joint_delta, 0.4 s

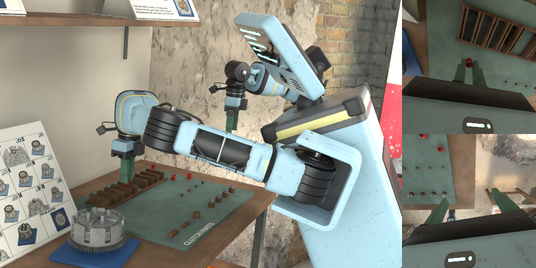R joints 140 70 -91 115 -74 105 -140, 417 -359 191, 0 0 -100, 11 -99 0, 100. L joints 129 15 -102 70 -75 86 50, 594 79 103, 0 0 -100, -6 -100 0, 15. Torso joints 406. Base. Camera -59 1377 602, 31 -92 -24, -94 -34 9

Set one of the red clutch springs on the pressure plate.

R497500498501498497500500 L541599499575517527514485 T502 B500500500
